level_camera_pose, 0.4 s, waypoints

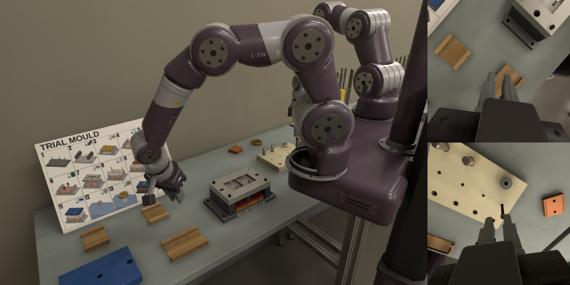R 345 531 1141, 0 100 -1, 30 1 95, 18. L -130 495 665, 18 91 37, 90 0 -44, 14. Base. Camera 644, -2 44 90, 100 5 0
R586633535500600499530501595018 L467624416518591537590500456014 B500500500

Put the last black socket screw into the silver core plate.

R587634537500600500530500595018 L467624416518591537590500457014
